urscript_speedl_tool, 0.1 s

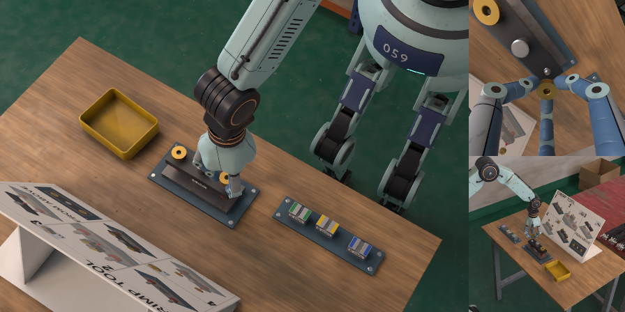R -5 1090 578, 0 100 0, 97 0 -23, 23, tips 0 -19 147, 17 10 146, -17 10 146. Base. Camera 1191, 1 87 50, 100 -1 0

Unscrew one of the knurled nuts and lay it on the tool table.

speedl(in_tool([-0.094, 0.082, 0.006, 0.00, 0.00, 1.80]), a=5)
rq_move(241)
set_thumb([0.000, 0.009, -0.009])
set_index([0.000, 0.000, 0.000])
set_middle([0.000, 0.000, 0.000])
set_base([0.000, 0.000, 0.00])
